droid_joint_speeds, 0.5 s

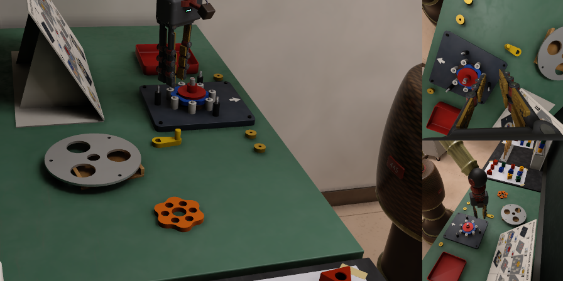R joints 20 30 26 72 0 51 40, 667 -234 126, 1 0 -100, 87 49 1, 34. Torso joints 255. Camera 1029 952 693, -31 -80 -51, -95 31 9

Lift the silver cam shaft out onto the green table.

[0.21, -0.11, 0.08, 0.16, 0.00, -0.12, 0.71, 0.77, 0.000]
